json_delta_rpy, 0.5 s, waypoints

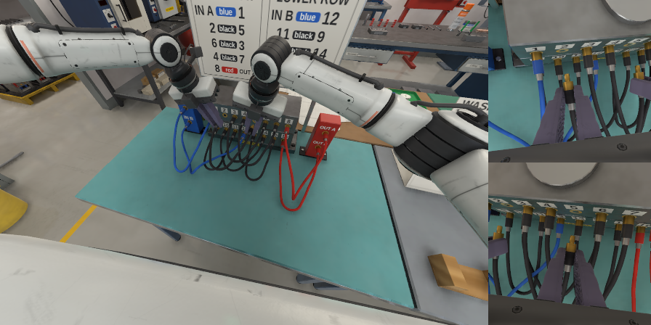R 567 65 1001, 31 16 -94, -11 -97 -20, 15. L 583 188 1001, 26 -26 -93, -10 -96 24, 15. Base. Head 10 52. Camera 144 13 1366, 61 11 -79, 17 -98 0

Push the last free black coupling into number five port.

{"right": {"position": {"x": 26.9, "y": -2.1, "z": -9.4}, "rotation": {"roll": 0.1, "pitch": -0.3, "yaw": 0.0}, "grip": 0.00}, "left": {"position": {"x": 27.1, "y": -3.7, "z": -9.9}, "rotation": {"roll": 0.0, "pitch": -0.4, "yaw": 0.1}, "grip": 0.00}, "head": {"pan": 0.0, "tilt": -0.1}}
